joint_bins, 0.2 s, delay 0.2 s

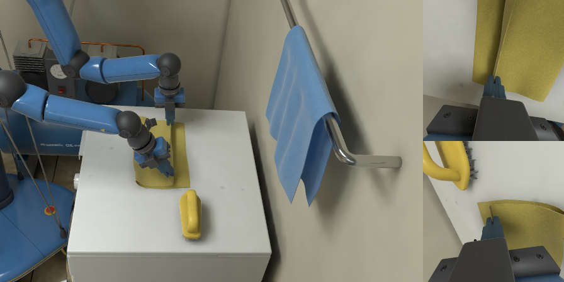R joints -39 47 36 5 -50 82, 634 250 35, 38 39 -84, -59 -59 -55, 2. L joints 27 13 99 -1 -108 -72, 474 418 35, 6 5 -100, -71 -70 -8, 2. Torso joints 704. Camera 1271 -488 1109, -41 60 -69, 75 65 12

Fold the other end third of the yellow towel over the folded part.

127 128 129 129 126 128 0 129 128 129 130 128 127 1 128
